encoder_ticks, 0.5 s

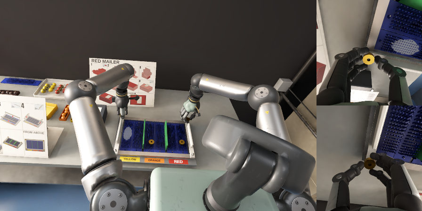R joints 115 6 -129 70 -64 35 47, 634 -85 50, -1 0 -100, -29 96 0, 27, tips 0 -21 145, 23 11 144, 0 24 148, -23 5 143. L joints 113 32 -125 72 -76 26 137, 630 309 49, -3 0 -100, -98 -18 3, 27, tips 0 21 145, 23 -9 144, 0 -24 147, -23 -10 144. Torso joints 669. Base. Camera -81 181 806, 73 -8 -68, 0 -99 11
3352,2117,584,2848,1318,2447,2585,27,0,-21,145,23,11,144,0,24,148,-23,5,143,3328,2410,629,2863,1181,2340,3611,27,0,21,145,23,-9,144,0,-24,147,-23,-10,144,669,0,0,2048

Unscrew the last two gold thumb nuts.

3309,2133,678,2812,1218,2386,3053,37,0,-28,145,23,22,146,0,26,147,-23,23,146,3376,2382,531,2881,1255,2402,3126,36,0,27,144,23,-23,146,0,-27,146,-23,-23,146,669,0,0,2048
